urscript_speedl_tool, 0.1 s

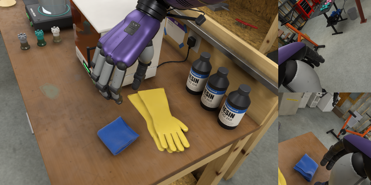R 4 550 564, -3 100 -3, -68 -4 -74, 59, tips 26 39 218, 37 125 220, 7 125 219, -22 126 213, -48 129 191. L -417 544 -252, 0 100 0, 97 0 -26, 168, tips 26 19 216, 37 -182 218, 7 -183 219, -22 -184 213, -49 -181 180. Camera 1582, 6 70 71, 100 -8 0

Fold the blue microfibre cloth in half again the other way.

speedl(in_tool([-0.039, 0.020, -0.040, 0.00, 0.00, 0.00]), a=5) # right
rq_move(165) # right
set_thumb([0.000, 0.000, 0.000]) # right
set_index([0.000, 0.000, 0.000]) # right
set_middle([0.000, 0.000, 0.000]) # right
set_ring([0.000, 0.000, 0.000]) # right
set_little([0.000, 0.000, 0.000]) # right
speedl(in_tool([0.000, 0.000, 0.000, 0.00, 0.00, 0.00]), a=5) # left
rq_move(0) # left
set_thumb([0.000, 0.000, 0.000]) # left
set_index([0.000, 0.000, 0.000]) # left
set_middle([0.000, 0.000, 0.000]) # left
set_ring([0.000, 0.000, 0.000]) # left
set_little([0.000, 0.000, 0.000]) # left
